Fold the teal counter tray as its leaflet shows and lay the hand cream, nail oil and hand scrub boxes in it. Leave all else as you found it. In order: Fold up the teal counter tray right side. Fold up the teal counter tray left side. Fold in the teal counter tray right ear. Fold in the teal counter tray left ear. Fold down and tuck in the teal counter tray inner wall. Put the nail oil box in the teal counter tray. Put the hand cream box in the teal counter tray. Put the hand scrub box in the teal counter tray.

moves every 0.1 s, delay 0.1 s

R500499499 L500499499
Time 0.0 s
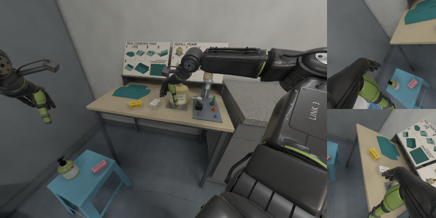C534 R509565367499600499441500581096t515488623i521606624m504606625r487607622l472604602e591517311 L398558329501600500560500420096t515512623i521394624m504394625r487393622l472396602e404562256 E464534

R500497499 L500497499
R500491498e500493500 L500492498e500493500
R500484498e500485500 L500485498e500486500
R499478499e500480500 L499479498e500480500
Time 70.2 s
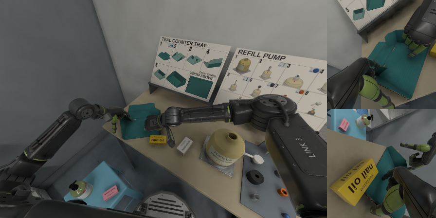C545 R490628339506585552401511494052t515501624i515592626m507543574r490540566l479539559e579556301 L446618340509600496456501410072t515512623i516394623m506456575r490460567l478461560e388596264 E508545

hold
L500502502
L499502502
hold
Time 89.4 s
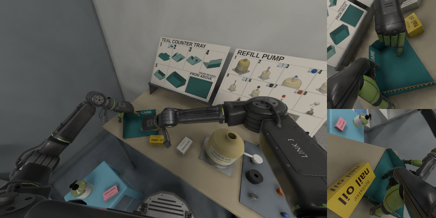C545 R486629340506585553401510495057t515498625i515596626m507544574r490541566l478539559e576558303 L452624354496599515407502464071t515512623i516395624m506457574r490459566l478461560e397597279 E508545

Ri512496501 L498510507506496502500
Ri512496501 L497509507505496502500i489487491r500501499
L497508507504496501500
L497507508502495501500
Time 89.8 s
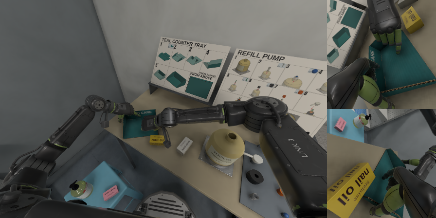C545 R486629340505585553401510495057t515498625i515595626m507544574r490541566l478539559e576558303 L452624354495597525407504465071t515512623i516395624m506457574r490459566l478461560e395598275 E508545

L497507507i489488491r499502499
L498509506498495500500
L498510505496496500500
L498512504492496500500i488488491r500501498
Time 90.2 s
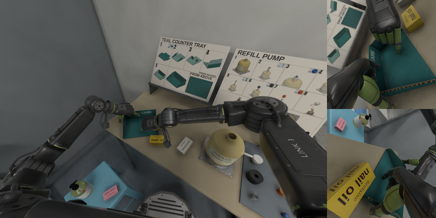C545 R486629340505585553401510495057t515498625i515596626m507544574r490541566l478539559e576558303 L452625354495596526407505464071t515512623i516395624m506457574r490460567l478461560e395598275 E508545

L498514503490495499500
L498516501490496500500
L497518501490496500500
Ri511495501 L497520500491496500500
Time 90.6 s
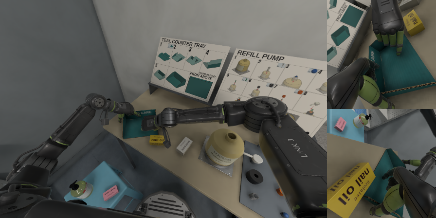C545 R486629340505585553401510495057t515498625i515596625m507544574r490541566l478539559e575558303 L452624354496598517407503464072t515512623i513394623m506457574r490460565l478461560e396598277 E508545

L497521500493497501500
L496521500i492489492
Li493489493r499501500
Ri511494502 Li494490493
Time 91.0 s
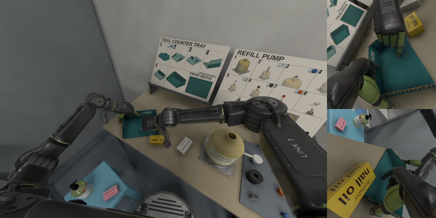C545 R486629340506585553401510495057t515498625i515596625m507544574r490541566l478539559e575558303 L453625354497599515407503463072t515512623i512393623m506457574r490460565l478461560e396598278 E508545

Li494490493r499500500
Li495490493
hold
L497521500i495490494r500500501
Li496491494
hold
Li497491495
Li497492495
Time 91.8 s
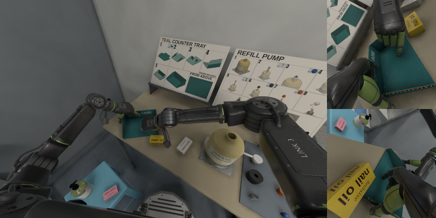C545 R486629340505585553401510495057t515498625i515596625m507544574r490541566l478539559e575558303 L453625354497599516407504462073t515512623i513391622m506457574r490460566l478461560e396598278 E508545

Li498492495
Ri511494502 Li498493496
Li498494496
Li498495496r500499501
Ri510494501 Li499495497
Li499495497
Li499496497
Li500496497
Li500496498
Li500497498
Li500497498
Li501497498
Li501500500
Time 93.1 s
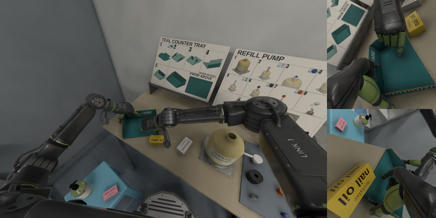C545 R486629340505585553401510495057t515498625i515596625m507544574r490541566l478539559e575558303 L453625354498599516408504462073t515512623i514391622m506457574r490460566l478461560e396598277 E508545

Ri511493502 Li501502501
Lr500500502
Li500501500
hold
Li500499500
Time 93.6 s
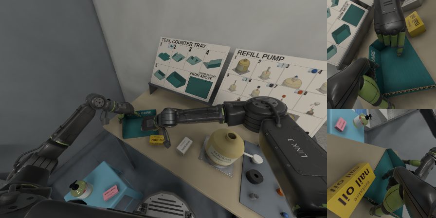C545 R486629340505585553401510495057t515498625i515595625m507544574r490541566l478539559e575558303 L453625354498599516408504462071t515512623i515395624m506457574r490460566l478461560e396598277 E508545

hold
Rt500499500i511495502
R503507498498499496500t500490499i513505501 L497512500495500502500
R504496499500500499500i513507500e502493500 L499499499498501501500
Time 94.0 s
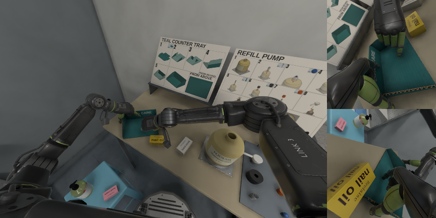C545 R486629340505585553401510495057t515498625i515595626m507544574r490541566l478539559e575558303 L453625354498599516408504461071t515512623i515395624m506457574r490460566l478461560e396598277 E508545

R504482499500500500500i512508499 L500483497499501501500
R504466499500499499500i507505498 L501465493
R505459498496500499500i494504499 L493457490r500500499
R505461496488502501500i490504499 L480459491499499500500
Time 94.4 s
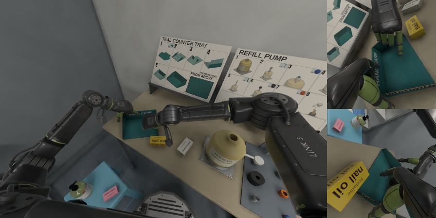C545 R488622339505585553401509495070t515488623i528602625m507544574r490541566l478539559e579552300 L453618350497599516407503463071t515512623i515394624m506457574r490460567l478461560e395595276 E508545

R505468491483504503500 L465472494498498499500
R507476485481504503500i493502499 L452488495498498499500e481486482
R511485478481504503500 L448500490498498499500e479488473
R513492473481504503500 L450504482498498500500e478487466
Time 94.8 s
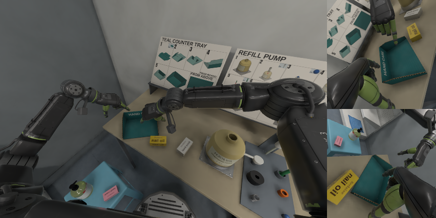C545 R490608335504594533400505498072t515488623i518606624m507544574r490541566l478539559e582543299 L438606348498599514408503461072t515512623i515394624m506457574r490460567l478461560e387588272 E508545

R514497471481504503500 L455507474498498500500e479488461
R514499472482504503500 L461509468499498500500e485494459
R511501479486503502500 L468512463499498500500e493506458
R505500489493501501500 L472514459498498500500e502517458
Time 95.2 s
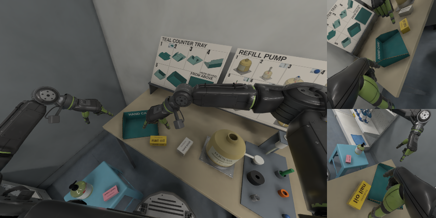C545 R495606322500600506400500503072t515488623i515606624m507544574r490541566l478539559e590545297 L418609338498599512409504458072t515512623i515394624m506457574r490460567l478461560e379583256 E508545

L475517455
L476518453498498501500
L476519451497498501500
L477518451497498500500
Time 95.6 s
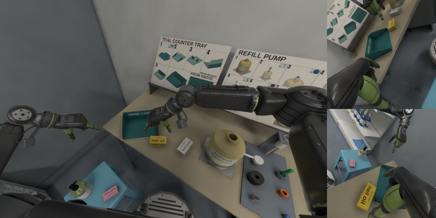C545 R496606319500600499400500504072t515488623i515606624m507544574r490541566l478539559e591546296 L406616319498599510411503455072t515512623i515394624m506457574r490460567l478461560e382593236 E508545

L481522453497498500500
L486528456498498500500
L493534461498498500500
L501540468498498500500
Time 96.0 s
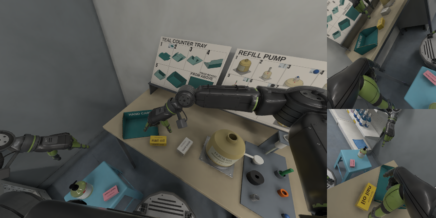C545 R496606319500600499400500504072t515488623i515606624m507544574r490541566l478539559e591546297 L397626299499600508412502453072t515512623i515394624m506457574r490460567l478461560e390600218 E508545

L508544476498498500500
L514547481498498500500
L518548485498498500500
L520548486498498500500
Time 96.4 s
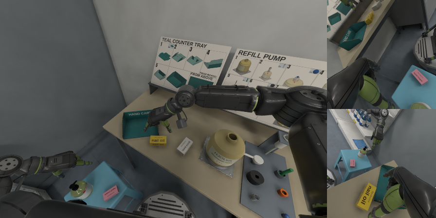C545 R496606319500600500400500504072t515488623i515606624m507544574r490541566l478539559e591546297 L400645288499600505414502450072t515512623i515394624m506457574r490460566l478461560e401605207 E508545

L520548487498498499500
L520547488499498499500
L520547489499498500500
L520548489499498500500
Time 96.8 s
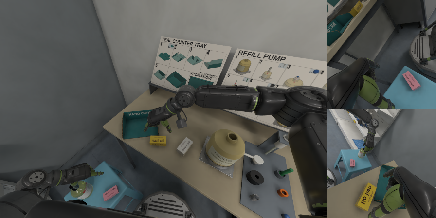C545 R496606319500600500400500504072t515488623i515606624m507544574r490541566l478539559e591546297 L408667282500600502415501447072t515512623i515394624m506457574r490460566l478461560e411610202 E508545

L520549488499498500500
L519548488499498500500
L515536490499498500500
L508516495
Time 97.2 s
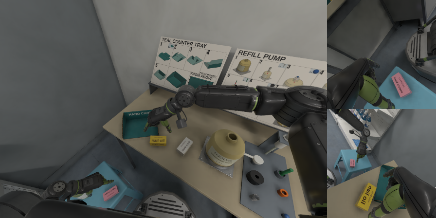C545 R496606319500600500400500504072t515488623i515606624m507544574r490541566l478539559e591546297 L416689277500600500417500445072t515512623i515394624m506457574r490460566l478461560e420615202 E508545

hold
hold
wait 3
R502500500 L501498499
R502501501
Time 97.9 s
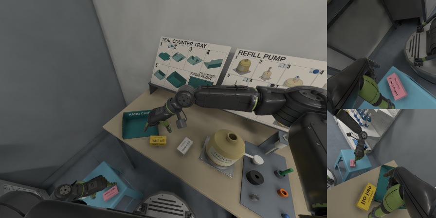C545 R496606319500600500400500504072t515488623i515606624m507544574r490541566l478539559e590546297 L418693276500600500417500444072t515512623i515394624m506457574r490460566l478461560e422616202 E508545

L501498499
hold
R501499499
L501499500
hold
